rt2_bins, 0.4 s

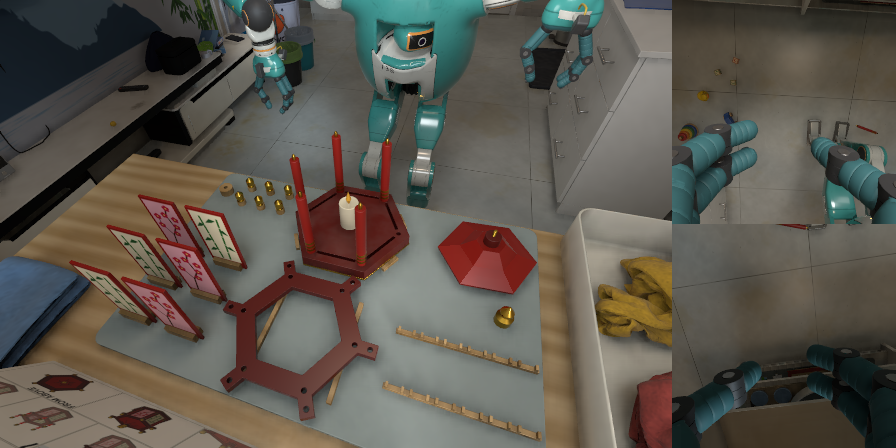R 409 -309 844, 0 0 -100, 9 100 0, 34, tips 0 -26 145, 12 25 147, -12 25 147. L 438 344 1002, 0 0 -100, 1 -100 0, 40, tips 0 29 145, 12 -28 147, -12 -28 147. Base. Camera 1210 192 1340, -62 -27 -74, -33 94 -7

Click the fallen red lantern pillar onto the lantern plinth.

0 110 121 97 129 129 71 186 128 128 128 128 128 128 128 128 128 128 128 128 128 128 128 174 128 128 128 128 128 128 128 128 128 128 128 128
